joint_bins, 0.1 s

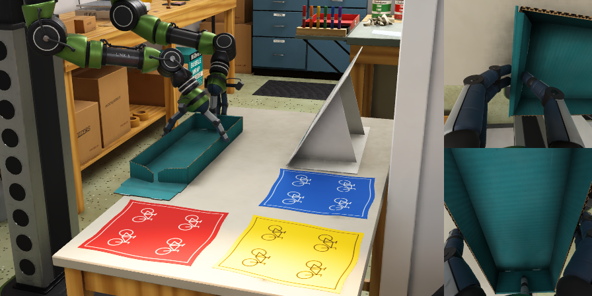R joints -30 0 80 -26 -47 -137, 471 -34 34, 0 0 -100, -100 0 0, 126, tips 0 -95 132, 12 93 134, -12 92 135. L joints 4 3 76 44 -85 79, 470 162 37, 0 -8 -100, 0 -100 8, 12, tips 0 12 148, 12 -17 147, -12 -17 147. Torso joints 785. Base. Camera 1119 -1645 621, -31 89 -34, 95 33 -1

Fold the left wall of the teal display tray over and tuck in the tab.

128 128 128 128 128 128 255 128 128 128 128 128 128 128 128 128 128 128 128 128 128 128 28 128 129 128 128 126 128 128 126 128 128 128 128 128
